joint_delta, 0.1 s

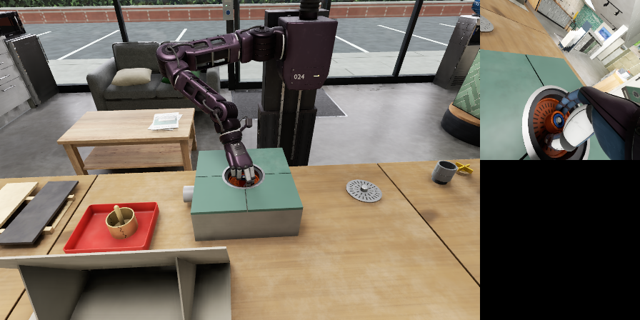R joints 79 78 -104 120 51 -38 38, 434 -259 83, 0 0 -100, 93 38 0, 42, tips 12 12 104, 20 67 105, 5 66 105, -8 34 52, -19 33 47. Torso joints 731. Base. Camera 1027 -313 567, -82 6 -57, 8 100 -1

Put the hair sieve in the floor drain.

R505503503505508494495501t500500500i500501500m500502500r500500502l501500501 B500500500
